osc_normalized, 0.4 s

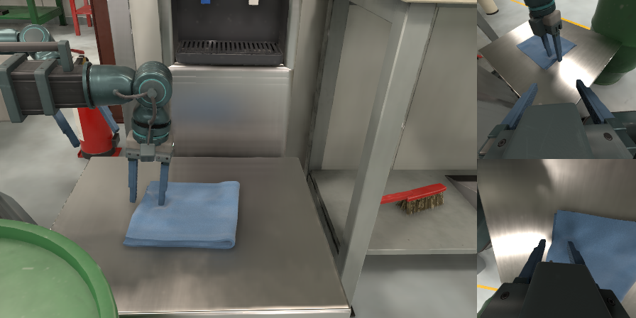R 385 -441 450, -10 9 -99, 70 -70 -13, 44. L 380 -274 532, 0 -77 -64, -100 0 0, 80. Camera 56 -971 909, 64 57 -52, 68 -74 3

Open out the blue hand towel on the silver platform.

[0.000, 0.000, 0.000, -0.006, 0.002, -0.004, -0.03, 0.000, 0.000, 0.000, 0.000, 0.000, 0.000, -1.00]
